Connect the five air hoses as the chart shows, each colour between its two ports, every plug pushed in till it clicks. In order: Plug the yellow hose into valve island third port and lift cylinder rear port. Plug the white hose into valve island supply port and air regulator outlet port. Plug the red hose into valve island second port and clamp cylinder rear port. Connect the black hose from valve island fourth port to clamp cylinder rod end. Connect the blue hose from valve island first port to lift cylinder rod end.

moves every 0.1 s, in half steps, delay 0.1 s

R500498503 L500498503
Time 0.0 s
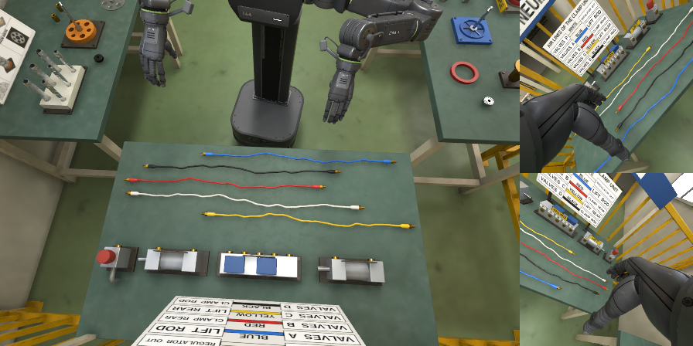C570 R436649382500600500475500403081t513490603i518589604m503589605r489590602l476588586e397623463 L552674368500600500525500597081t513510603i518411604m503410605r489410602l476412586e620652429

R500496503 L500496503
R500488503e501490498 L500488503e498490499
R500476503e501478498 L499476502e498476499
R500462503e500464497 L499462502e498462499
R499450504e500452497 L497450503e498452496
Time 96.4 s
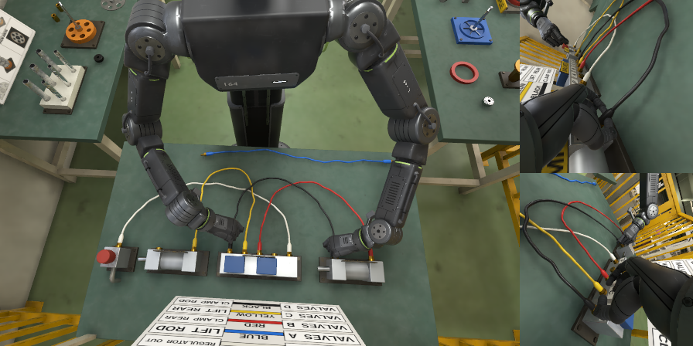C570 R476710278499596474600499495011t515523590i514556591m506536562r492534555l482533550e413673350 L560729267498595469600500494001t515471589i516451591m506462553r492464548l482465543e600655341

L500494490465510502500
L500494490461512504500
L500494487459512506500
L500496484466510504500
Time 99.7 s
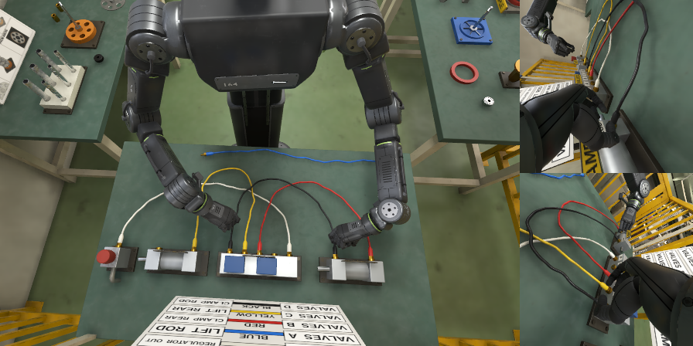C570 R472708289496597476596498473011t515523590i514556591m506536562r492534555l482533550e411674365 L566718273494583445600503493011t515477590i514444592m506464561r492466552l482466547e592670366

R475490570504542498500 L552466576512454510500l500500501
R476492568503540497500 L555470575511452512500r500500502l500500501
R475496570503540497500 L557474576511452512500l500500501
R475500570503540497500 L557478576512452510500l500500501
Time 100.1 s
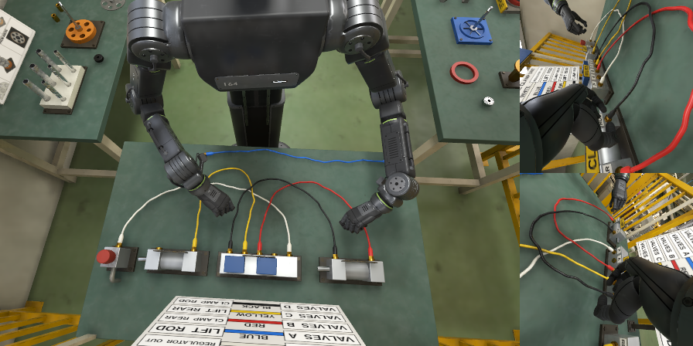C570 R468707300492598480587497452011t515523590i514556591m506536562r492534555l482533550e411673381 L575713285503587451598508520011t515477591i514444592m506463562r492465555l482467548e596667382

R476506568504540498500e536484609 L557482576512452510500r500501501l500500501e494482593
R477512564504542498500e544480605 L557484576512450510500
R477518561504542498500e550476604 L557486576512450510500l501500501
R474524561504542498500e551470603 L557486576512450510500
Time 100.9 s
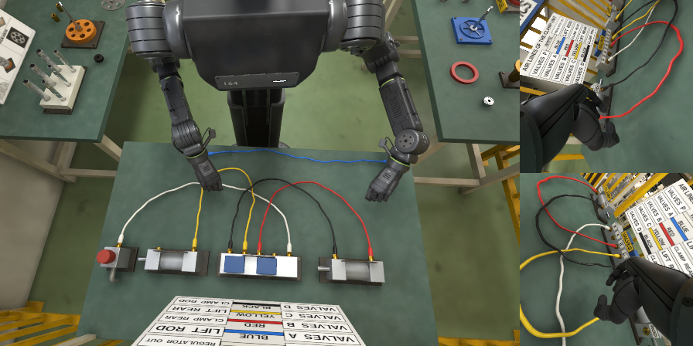C570 R460713321488599488557497418011t515523590i514556591m506536562r492534555l482533550e425663414 L594709310514594468572513569011t515477591i514444592m506463562r492466556l482467549e590661409

R471524577504542498500e520434578 L558502575514452508500
R472520580503540497500e516430572 L559504573512450510500
R473514581503540497500e520426568 L559506573512450510500
R474510577503538497500e523428560 L559510571512452510500e454498535
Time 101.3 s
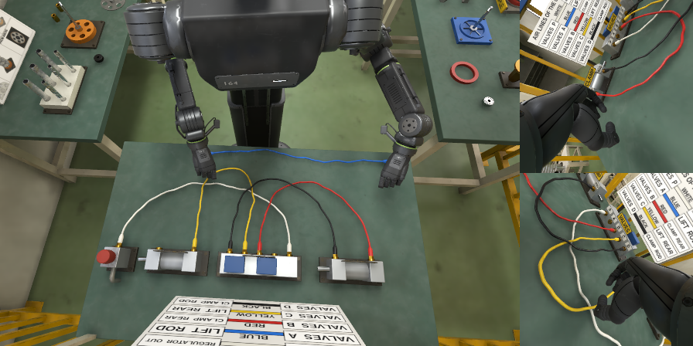C570 R455716334488599493536497407011t515523590i514556591m506536562r492534555l482533550e428652426 L604709322516596479550511586011t515477591i514444592m506463562r492466556l482467550e584658418

R478506569504536498500e525434551 L553512566514456508500e456502526
R481506562504534498500e479446529 L548512559512460507500
R481504559504534498500e401458492 L546516558512460507500
R479504558504536498500e354468462 L548522562512458507500
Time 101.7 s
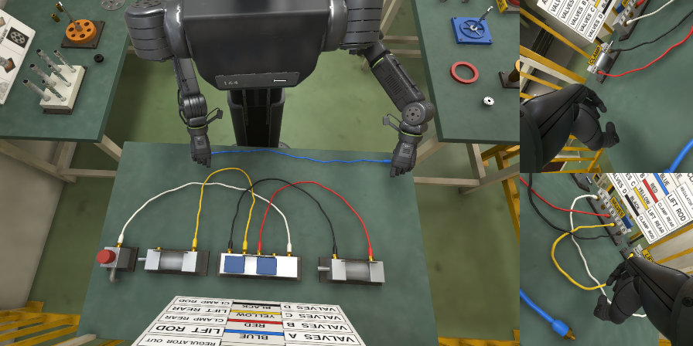C570 R452717344488599497519499402011t515523590i514556591m506536562r492534555l482533550e430644432 L611711332515598488530507595011t515477591i514444592m506463562r492466556l482467550e579658421

R474506554503536497500e367474454 L550530566512458507500
R474516548500534497500e412480465 L550540566512460507500
R478526536500526497500e452492477 L545550559509468508500
R487532526e472502480 L536556545
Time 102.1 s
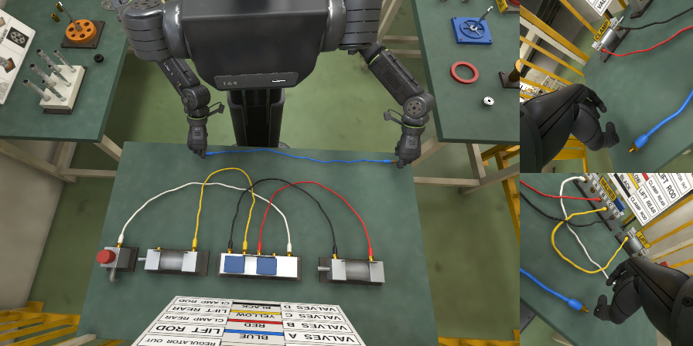C570 R449719353489599500500500400011t515523590i514556591m506536562r492534555l482533550e410640426 L619716343512599497508502600011t515477591i514444592m506463562r492466556l482467550e574658424

R493528512e484508485 L523548529
R496520505e493508489 L510530513
R497510500 L502514504
hold
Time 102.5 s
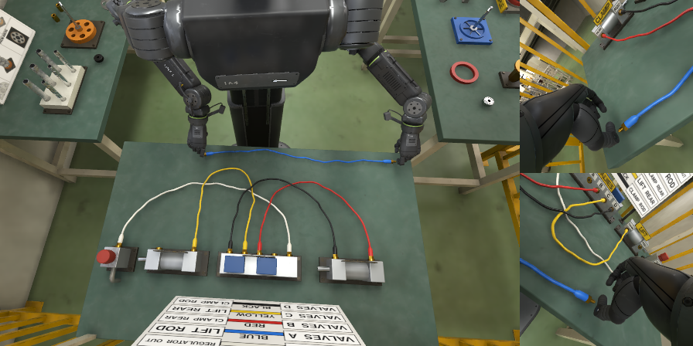C570 R448723356490599500496500400011t515523590i514556591m506536562r492534555l482533550e407640424 L623723348510600499502501600011t515477591i514443592m506463562r492466556l482467550e573659423

hold
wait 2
L500500497
R499500494 L501500496
hold
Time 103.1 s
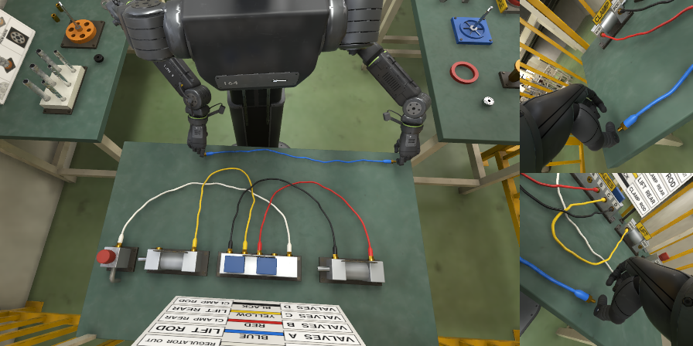C570 R448723356490599501496500400011t515523590i514556591m506536562r492534555l482533550e406640424 L623724348510599499502501600011t515477591i514444592m506463562r492466556l482467550e573659423

hold
L500500497
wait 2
R509522502500488500500e484514479 L488520498
R516544505500474500500e470524461 L480542502501502498500
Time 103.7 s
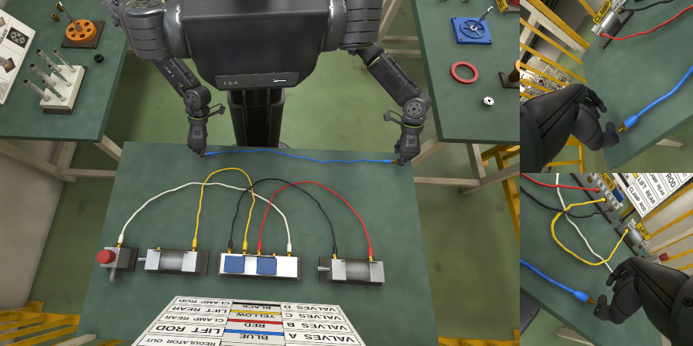C570 R448723356490599501496500400011t515523590i514556591m506536562r492534555l482533550e406641423 L623724347510599499502501600011t515477591i514443592m506463562r492466556l482467550e573660422

R516564505500468500500e471532453 L478560502
R512568504500468500500 L482564501
R506564502 L490558500
R504552501 L493548499
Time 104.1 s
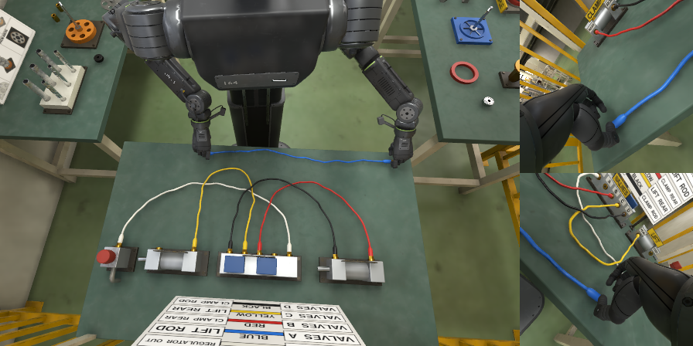C570 R450731356489599498510500401011t515523590i514556591m506536562r492534555l482533550e403645418 L620732348511599500503500600011t515477591i514443592m506463562r492466556l482467550e571662421

R501536498 L497532500
L500518500
L500508500
hold
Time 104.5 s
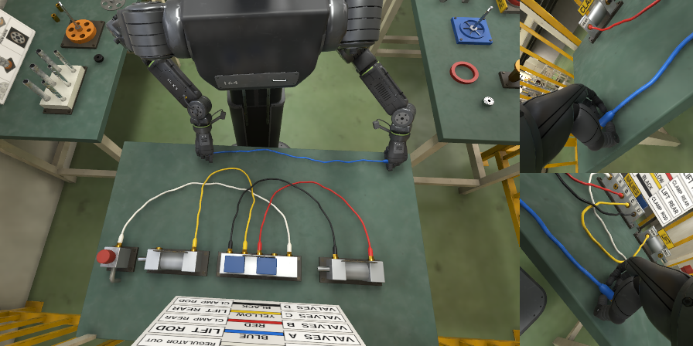C570 R451738356489599498515500401011t515523590i514556591m506536562r492534555l482533550e404648416 L620738348511599500503500600011t515477591i514443592m506463562r492466556l482467550e571664418

R498502499
Rt500503500i500498501 Lt500498500i500503500
Rt500505500i501496501 Lt500495500i501505500
Li501505500
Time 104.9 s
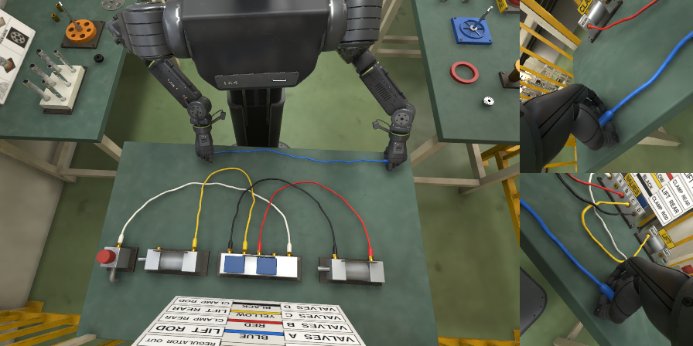C570 R451738356490599498515500401009t515524590i515555591m506536562r492534555l482533550e404648416 L620738348511599500503500600010t515476591i514445592m506463562r492466556l482467550e571664418

Ri501495500 Li501505500
Rt500498500i500499500 Lt500502500i500501500
Rt500501498i500496498m500500499r500500499l500500499 Lt500499498i500503498m500500499r500500499
Rt501506497i501494497m500500497r500500497l500500498 Lt501495497i501506497m500500497r500500497l500500498
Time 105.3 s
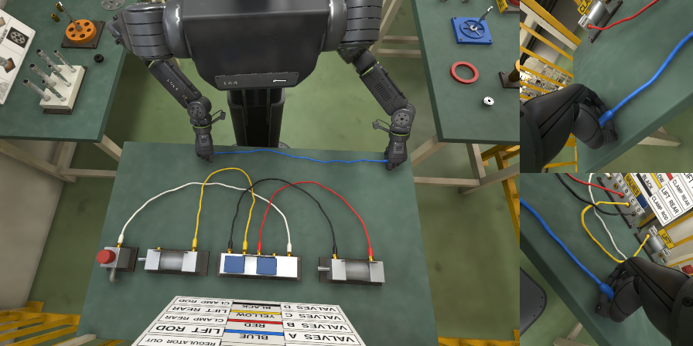C570 R451738356490599498515500401006t515526591i515552591m506536562r492534555l482533550e404648416 L620738348511599500503500600006t515475591i515448592m506463562r492466556l482467550e571664418

Rt501508496i501493497 Lt500493496i501507496
Rt501508497i501493498m500500497l501500498 Lm500500497
Rm500500497r500500498l501500498 Lt501492497i501507497m500500497r500500498l500500498
Rr500500498 Li501506498r500500498
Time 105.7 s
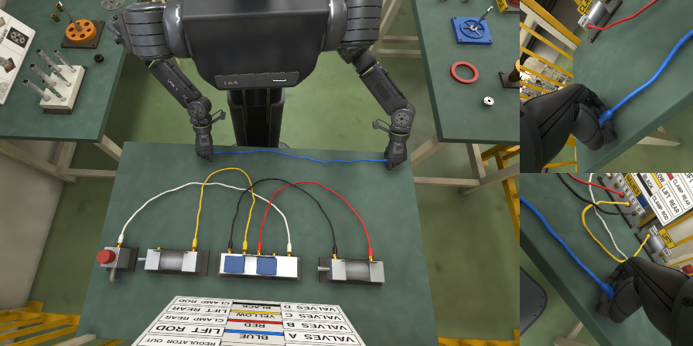C570 R451739356490599498515500401004t515527590i515550591m506537558r492534552l483533547e404648416 L620738348511599500503500600003t514473589i515450590m506463558r492466553l482467547e571664418

Rt501508497i501493497m500500497r500500498l500500498 Lm500500497r500500498l501500498
Rr500500498l500500498 Lt501492497i501507498r500500498l501499498
hold
Rm500500498r499500498l500501498 Lm500500498r500500498l500500498
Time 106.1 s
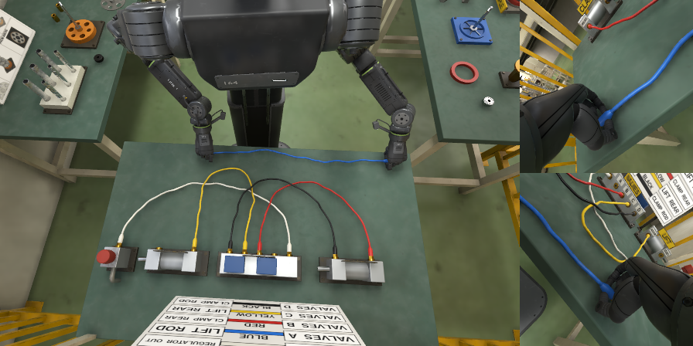C570 R451738356490599498515500401003t515528590i515550591m506537555r492534550l483533545e404648416 L620738348511599500503500600003t515473590i515451591m506463556r492467551l483466545e571664418

R501500498500498500500e516498515
Re553492546
Rm500501499r500501499l500501499e590488570 Lt501491496i502508496m500499498r500499499l500499499
Re615486575
